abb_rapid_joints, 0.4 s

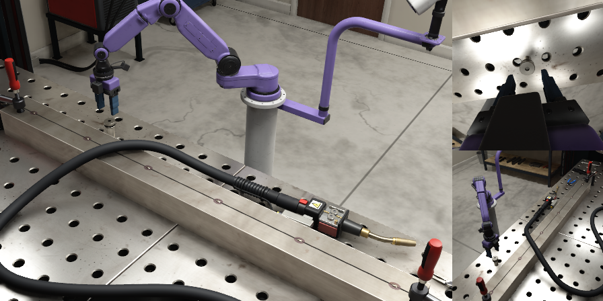R joints 45 -2 37 91 0 52 -43, 404 -386 124, 0 0 -100, 0 -100 0, 56. Camera 1599 945 1186, -67 -46 -58, -58 82 2
MoveAbsJ [45.0,-1.7,37.3,91.0,0.0,51.6,-43.2], vmax, fine, tool0;
g_MoveTo 56.0;

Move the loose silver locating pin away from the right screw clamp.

MoveAbsJ [44.8,-1.6,41.9,92.9,0.0,45.1,-43.2], vmax, fine, tool0;
